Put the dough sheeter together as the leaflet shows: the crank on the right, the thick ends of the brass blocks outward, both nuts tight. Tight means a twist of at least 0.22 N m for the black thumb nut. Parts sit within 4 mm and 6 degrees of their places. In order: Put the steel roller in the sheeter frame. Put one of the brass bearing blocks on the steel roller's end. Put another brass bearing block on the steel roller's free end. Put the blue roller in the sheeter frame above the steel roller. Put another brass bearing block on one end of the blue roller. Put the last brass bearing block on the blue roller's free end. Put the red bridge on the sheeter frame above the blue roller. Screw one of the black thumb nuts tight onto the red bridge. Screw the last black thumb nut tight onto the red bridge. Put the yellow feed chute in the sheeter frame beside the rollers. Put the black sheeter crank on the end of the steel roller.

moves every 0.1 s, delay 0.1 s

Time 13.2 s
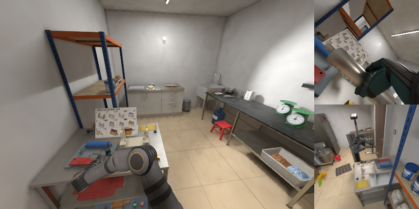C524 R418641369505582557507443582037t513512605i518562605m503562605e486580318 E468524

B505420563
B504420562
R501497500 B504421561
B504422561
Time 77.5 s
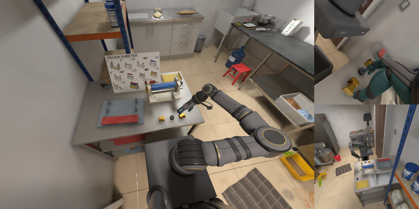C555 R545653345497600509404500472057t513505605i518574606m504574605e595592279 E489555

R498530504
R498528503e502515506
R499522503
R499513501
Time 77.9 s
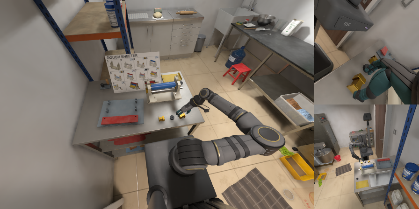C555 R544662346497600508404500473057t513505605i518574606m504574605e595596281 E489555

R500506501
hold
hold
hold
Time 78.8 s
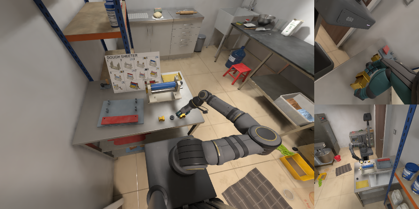C555 R544666347497600509404500473047t513509605i518570606m504568605e595598282 E489555

Rt500504500i500495500m500495500
Rt500504500i500495500m500495500
Rt500504500i500495500m500499500
Rt500499500i500494500
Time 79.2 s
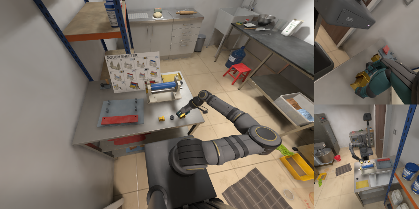C555 R544666347497600509404500473038t513513605i518564606m504564606e595598282 E489555

Rt500506499i500495499m500497499
Rt501520496i499487497m500492498
Rt503533490i499481494m500488496
R500496501t503535488i499479493m500488496
R500491501t503536488i499477493m500487496
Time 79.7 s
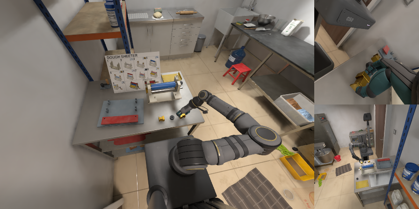C555 R544666347497600509404500473035t513515604i518562605m504562605e595598282 E489555

R499486500
R499483500
R500485500t504535487
R500490500
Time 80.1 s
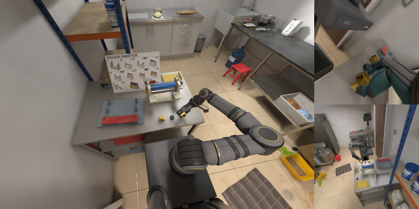C555 R544661347497600509404500473034t513515605i517562605m504562605e595596281 E489555

hold
hold
hold
R496487504
R490474508500501501500
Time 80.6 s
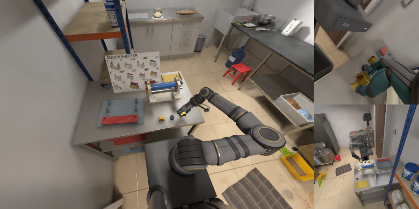C555 R544660346497600509404500473034t514515605i517562605m503562605e595595281 E489555

R478462517499501502500
R468460524499501503500t502534487i500476492
R463464527499501504500
R464470527499501504500
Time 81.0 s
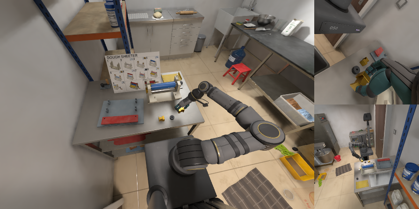C555 R538649351496600508404498474034t514515605i517562605m503562605e593591286 E489555

R465474525499501504500
R465476526499501503500e487498531
R461474529499502504500
R457471532499502504500
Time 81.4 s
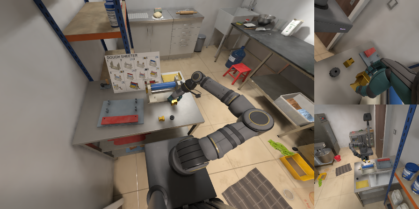C555 R525640360492599506403494475034t513515604i517562605m503562605e589589297 E489555

R454469534499502505500
R453468534500502505500
R456470533500502505500
R460472530500502504500
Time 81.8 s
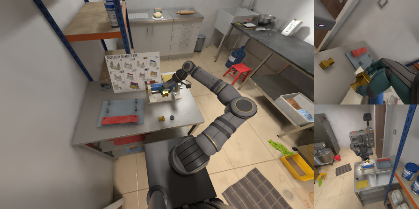C555 R510630371487599505403488477034t513515604i517562605m503562605e580587311 E489555

R464476527500502503500
R466478525500502503500
R463481528500502504500t501535487
R460484530499502505500
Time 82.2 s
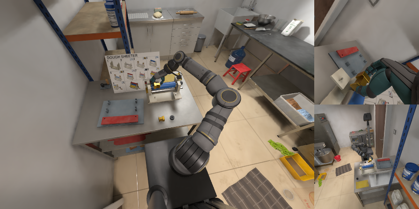C555 R496621381483598505403484479034t513515604i517562605m503562605e569586321 E489555

R466497526
R477510517
R490513508501501501500
hold
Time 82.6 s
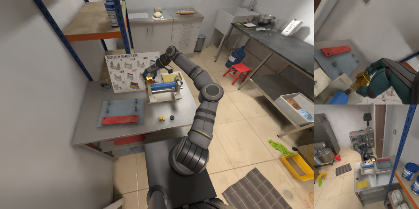C555 R484619390479598503404480481034t511515604i517562605m504563605e556587329 E489555

hold
Rt505534488m500486496
hold
hold
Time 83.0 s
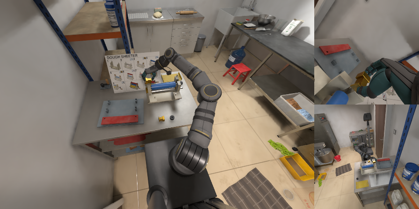C555 R483621391478597504404479481034t511515604i517562605m503563605e556588329 E489555

hold
R501499499
R501498499
hold
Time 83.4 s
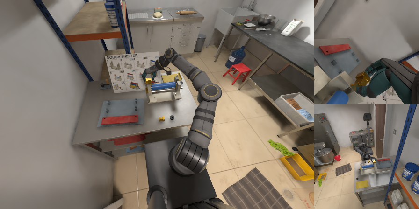C555 R483621391478597504404479482034t512515604i517562605m503562606e556588329 E489555

hold
R501499500
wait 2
R501501500
R500504500501500501500
R500506500
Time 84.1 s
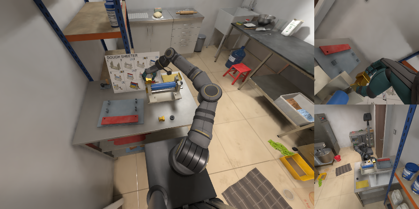C555 R483621391478597504404479482034t512515604i517562605m503562606e556588329 E489555

R500506500
R500504500
R500503500
R499501499
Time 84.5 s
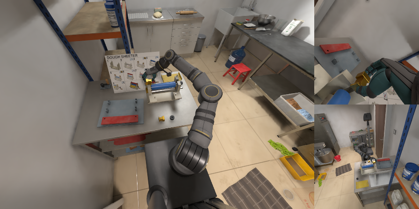C555 R483623391477597505404479481034t512515604i517562605m503562606e557589329 E489555

R498501499
R497501499501500497500
R497502499501500494500e495497501
R497503499502500490500
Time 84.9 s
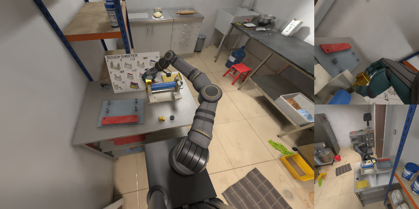C555 R482624391478597505404479481034t512515604i517562605m503562606e557590329 E489555

R496505499502500488500
R496506499502500487500
R497505499502500489500
R499503499502500492500
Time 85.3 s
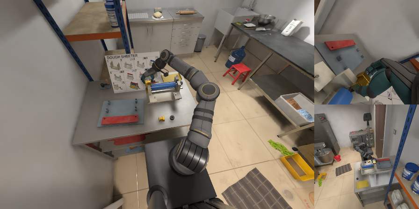C555 R481626391491599508402493481034t512515604i517562605m503562606e553587330 E489555

hold
hold
hold
R501506500
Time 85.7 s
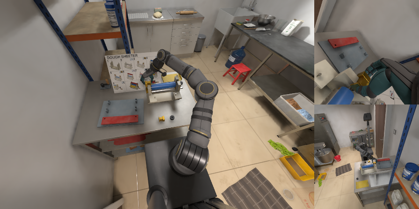C555 R481627390498600509402500481034t512515604i517562605m503562606e552585330 E489555

R501511500
R501514500
R501511500
R501507499
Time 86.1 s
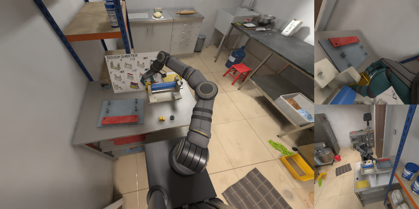C555 R481630391498600509402500481034t512515604i517562605m503562606e552586330 E489555

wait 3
R501501500t501518496i500488497m500493498
Rt500501500i500499500m500499500
Rt500499500i500501500m500501500
Rt500499500i500501500m500502500
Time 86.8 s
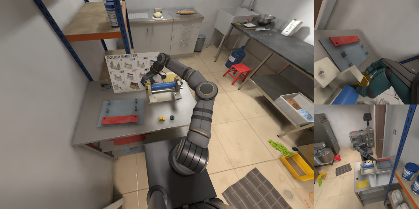C555 R481632391498600509402500481036t512514604i517563605m503563606e552587330 E489555

Rt500499500i500502500m500502500
Rt500498500i500502500m500502500
R500500500t500492500i500508500m500507500
Rt501494500i501507500
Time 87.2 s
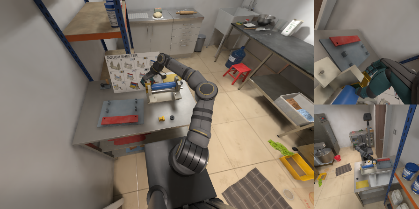C555 R481632390498600509402500481041t512512604i517565606m503565606e552587330 E489555

Rt501497500i501504500m501504500
Ri501500500
Rt500501500
hold
R501495500
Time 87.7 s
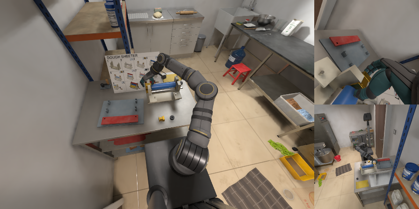C555 R481633390498600509402500481051t513507605i518571606m504571606e552587330 E489555

R501486500
R502473497
R503459493501500501500
R508460482505500502500e520481483
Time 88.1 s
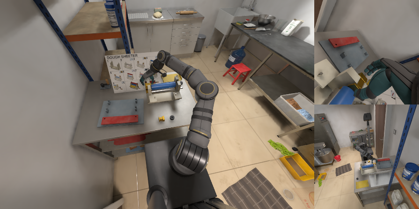C555 R481627390498600509402500481051t513508605i518571606m504571606e552585329 E489555

R516476467509500504500
R520497459510500504500
R519510462509499504500
R516519466507499503500
